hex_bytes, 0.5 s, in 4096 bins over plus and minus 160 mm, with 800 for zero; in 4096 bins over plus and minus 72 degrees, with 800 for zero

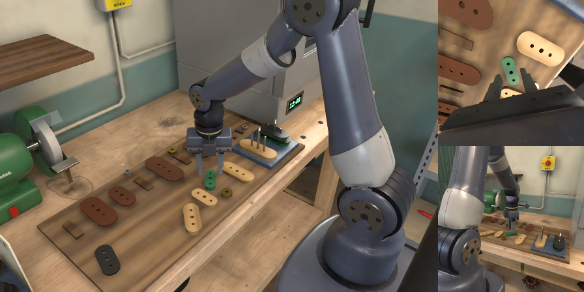R -23 602 743, 1 100 0, 100 -1 1, 41. Base. Camera 1536, 0 58 82, 100 0 0

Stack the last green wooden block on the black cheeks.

8048058108008008009FF800800800
